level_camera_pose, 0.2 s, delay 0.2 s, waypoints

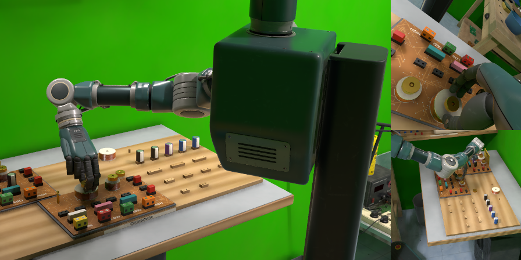R -240 647 1292, -1 100 -1, 51 0 -86, 36, tips 15 21 125, 24 72 125, 6 72 125, -10 40 66, -22 39 59. Base. Camera 705, 2 36 93, 100 -4 0
R440662573499600499551500414036t500500500i500500500m500500500r500500500l500500500 B500500500

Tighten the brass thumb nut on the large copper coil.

R440662573500600500549500413029t500506500i500496500m500495500l500500499 B499500500
